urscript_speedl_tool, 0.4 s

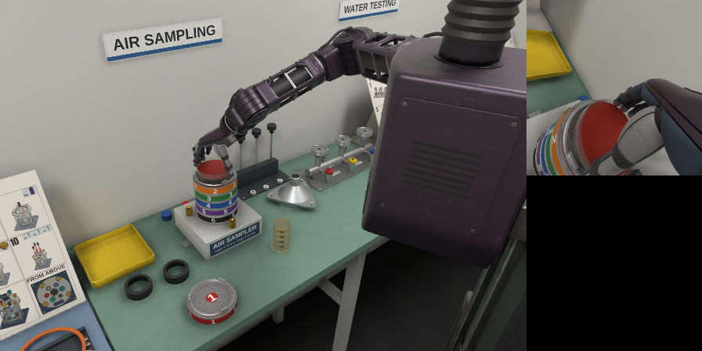R -115 505 818, -1 100 3, -89 -2 45, 81, tips 13 -10 103, 17 86 105, 4 86 105, -10 84 102, -23 78 91. Base. Camera 1487, 1 54 84, 100 -1 0

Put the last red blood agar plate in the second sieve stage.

speedl(in_tool([0.001, 0.001, 0.028, 0.00, -0.02, 0.00]), a=5)
rq_move(41)
set_thumb([0.000, 0.000, 0.000])
set_index([0.000, 0.000, 0.000])
set_middle([0.000, 0.000, 0.000])
set_ring([0.000, 0.000, 0.000])
set_little([0.000, 0.000, 0.000])
set_base([0.000, 0.000, 0.000])
